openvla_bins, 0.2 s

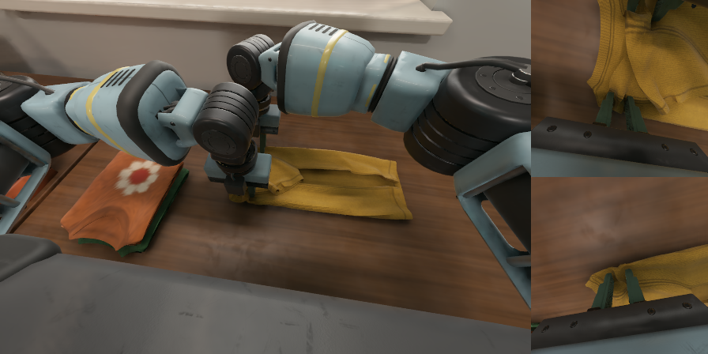R -25 -76 478, -1 60 80, 99 12 -8, 22. L -46 32 408, 1 49 87, 99 12 -8, 21. Base. Head 8 57. Camera 1115, 0 -55 -84

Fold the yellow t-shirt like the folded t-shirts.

130 128 128 127 128 128 37 130 129 128 129 128 128 37 128 128 128 128 128
